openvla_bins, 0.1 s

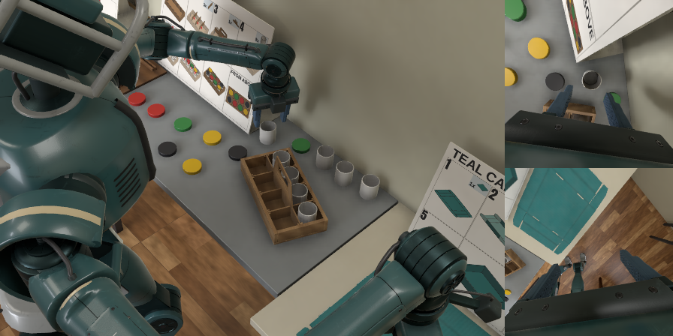R 195 246 843, -1 69 73, 8 73 -68, 110. L 43 -121 1533, -7 55 83, 96 -20 21, 58. Base. Camera 1124, 1 -69 -73

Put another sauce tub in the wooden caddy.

128 128 128 128 128 128 255 127 127 130 129 122 123 134 128 128 128
